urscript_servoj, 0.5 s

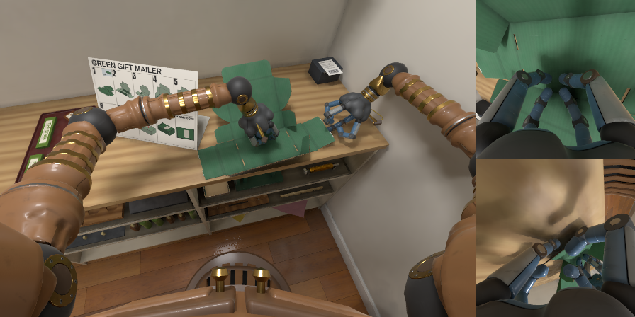R joints 58 72 -91 70 108 -88 -99, 700 -375 18, -18 54 -82, -26 78 57, 15, tips 0 0 179, 34 0 132, 0 34 132, -34 0 132. L joints 28 67 -92 103 66 -69 47, 652 -101 28, 13 -39 -91, -87 40 -29, 27, tips 0 23 178, 24 0 179, 0 -24 179, -24 0 179. Torso joints 324. Base. Head 1 57. Camera 105 -1 705, 54 1 -84, 2 -100 0
servoj([1.0095, 1.2574, -1.5837, 1.2156, 1.8832, -1.5298, -1.7221]) # right
rq_move(235) # right
set_thumb([0.000, 0.000, 0.179]) # right
set_index([0.034, 0.000, 0.132]) # right
set_middle([0.000, 0.034, 0.132]) # right
set_ring([-0.034, 0.000, 0.132]) # right
servoj([0.4851, 1.1773, -1.5987, 1.7894, 1.1579, -1.2086, 0.8242]) # left
rq_move(220) # left
set_thumb([0.000, 0.023, 0.178]) # left
set_index([0.024, 0.000, 0.179]) # left
set_middle([0.000, -0.024, 0.179]) # left
set_ring([-0.024, 0.000, 0.179]) # left
set_torso([0.324])
set_base([0.000, 0.000, 0.0000])
set_head([0.0201, 0.9994])

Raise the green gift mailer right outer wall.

servoj([1.0276, 1.2416, -1.6244, 1.4514, 1.8337, -1.4291, -1.5202]) # right
rq_move(236) # right
servoj([0.4868, 1.1640, -1.6110, 1.7798, 1.1479, -1.1961, 0.8176]) # left
rq_move(208) # left
set_thumb([0.000, 0.032, 0.182]) # left
set_ring([-0.034, 0.009, 0.183]) # left
set_torso([0.323])
